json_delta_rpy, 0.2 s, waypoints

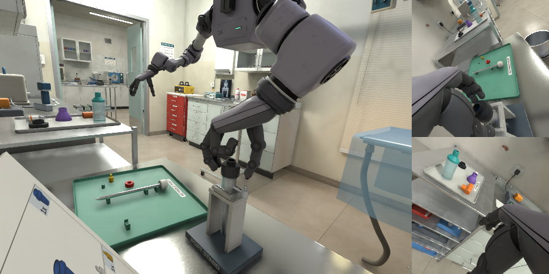R 344 -388 240, 0 0 -100, 100 0 0, 96, tips 15 -12 123, 26 105 124, 5 106 125, -16 106 122, -40 102 103. L 481 517 178, 0 0 -100, -46 89 0, 48, tips 15 -15 124, 23 -78 125, 5 -79 125, -11 -40 65, -27 -38 59. Base. Camera 735 779 327, -57 -78 -26, -82 57 7

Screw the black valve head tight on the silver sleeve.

{"right": {"position": {"x": -0.1, "y": 0.1, "z": -0.3}}, "left": {"position": {"x": -1.0, "y": -0.4, "z": -0.5}, "rotation": {"roll": 0.5, "pitch": 0.3, "yaw": 30.5}, "grip": 0.49, "thumb": {"thumb_x": 0.1, "thumb_y": -0.2, "thumb_z": 0.0}, "index": {"index_x": 0.2, "index_y": -0.3, "index_z": 0.0}, "middle": {"middle_x": 0.0, "middle_y": 0.3, "middle_z": 0.0}, "ring": {"ring_x": 0.0, "ring_y": 0.2, "ring_z": 1.3}, "little": {"little_x": 0.1, "little_y": 0.0, "little_z": -0.4}}, "base": {"forward": 0.2, "left": 0.5, "turn_left": 0.0}}
